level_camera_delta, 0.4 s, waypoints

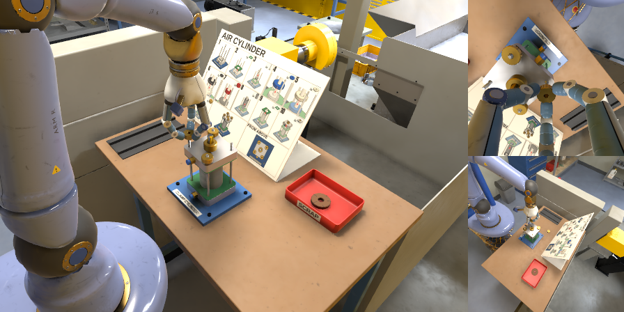R -90 459 640, 0 100 0, -82 0 57, 20, tips 0 -18 145, 16 9 145, -15 9 145. Base. Camera 646, 2 64 77, 100 -3 0

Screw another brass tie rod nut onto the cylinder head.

R500502501500501500485t500522488i474483481m522487486 B500500500
